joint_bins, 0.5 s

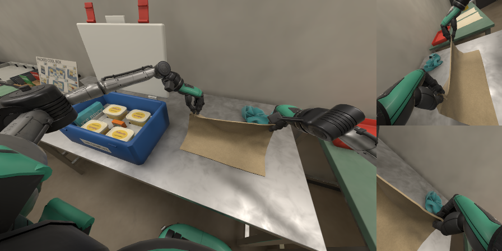R joints 50 50 -49 118 31 -67 47, 548 -146 979, 25 5 -97, 95 17 25, 0, tips 16 36 125, 20 50 125, 4 49 126, -12 47 122, -28 49 110. L joints 83 54 -80 89 111 -55 -33, 547 158 977, -5 -15 -99, -50 86 -10, 0, tips 10 -39 124, 20 -52 126, 2 -54 127, -13 -47 122, -27 -49 110. Torso joints 276. Base. Head 20 40. Camera 120 29 1333, 66 26 -71, 34 -94 -3

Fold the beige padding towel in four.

131 122 122 114 125 136 126 0 128 128 128 128 128 128 128 128 128 128 128 128 128 128 128 128 118 124 111 133 129 117 0 128 128 128 128 128 128 128 128 128 128 128 128 128 128 128 128 128 128 128 128 128
